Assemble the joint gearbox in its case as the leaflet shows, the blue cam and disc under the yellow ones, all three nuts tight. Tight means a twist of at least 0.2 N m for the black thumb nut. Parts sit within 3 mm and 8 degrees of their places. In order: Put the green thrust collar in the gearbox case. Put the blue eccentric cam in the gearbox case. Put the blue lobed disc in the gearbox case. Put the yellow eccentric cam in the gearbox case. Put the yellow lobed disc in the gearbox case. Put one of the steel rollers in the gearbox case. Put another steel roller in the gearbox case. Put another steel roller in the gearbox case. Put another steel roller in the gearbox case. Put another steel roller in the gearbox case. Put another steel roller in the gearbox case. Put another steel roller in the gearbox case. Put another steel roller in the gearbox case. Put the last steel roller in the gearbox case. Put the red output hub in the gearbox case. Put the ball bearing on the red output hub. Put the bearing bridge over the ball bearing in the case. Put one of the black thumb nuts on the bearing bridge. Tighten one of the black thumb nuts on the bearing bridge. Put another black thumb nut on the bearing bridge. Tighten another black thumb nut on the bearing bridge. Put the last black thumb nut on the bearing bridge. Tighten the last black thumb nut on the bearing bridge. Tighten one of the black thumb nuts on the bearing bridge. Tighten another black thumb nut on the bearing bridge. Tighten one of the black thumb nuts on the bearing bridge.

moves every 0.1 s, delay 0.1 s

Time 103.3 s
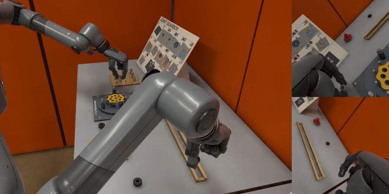C531 R536597348502600498568500573015t517524608i526568609m506544575r487540567e451595304 L475614484504600505400505492001t516467623i524443625m506456566r487458558e363550508

L496503466501495500500t502490497i499510496
L497506479501497500500t503490497i499511496m500500499
L499507490
L500505497t503492498i499509497
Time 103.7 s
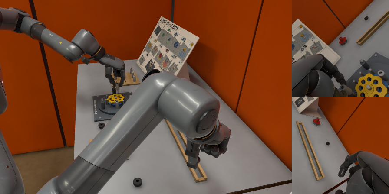C531 R536597348502600498568500573015t517524608i526568609m506544575r487540567e451595304 L474616471504600507401505486001t516466623i524443625m506455564r486457557e367559506

Lt502495499i499506498
Lt502496499i499505498m500500502r500501501
Lm500501503r500501502
L500500500r500501503
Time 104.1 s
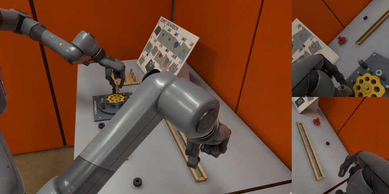C531 R536597348502600498568500573015t517524608i526568609m506544575r487540567e451595304 L474616471504600507401505486002t516467623i524442625m506455565r487458557e367559506

L501501501499500502500
L501503501499500504500e507494502
L501504501e506496501
L500505500
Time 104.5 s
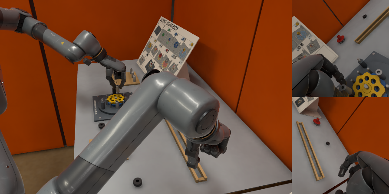C531 R536597348502600498568500573015t517524608i526568609m506544575r487540567e451595304 L474617471501600506401502486001t516467623i524442625m506456566r487458560e369558507

L500505500
L499505501
L500505501
L500505500
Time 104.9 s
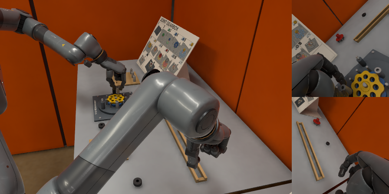C531 R536597348502600498568500573015t517524608i526568609m506544575r487540567e451595304 L474620472501600506401502486001t516467623i524442625m506456566r487458560e369559506

L500505500
L500505500
L500505500
L499506500499500500500
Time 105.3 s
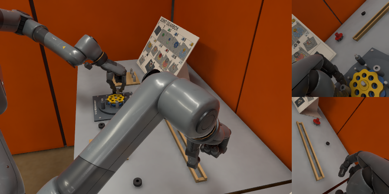C531 R536597348502600498568500573015t517524608i526568609m506544575r487540567e451595304 L474622472501600506401502486001t516467623i524442625m506456566r487458560e369560506

L499504501496500500500
L500502502494500500500
L500501502496500500500
hold
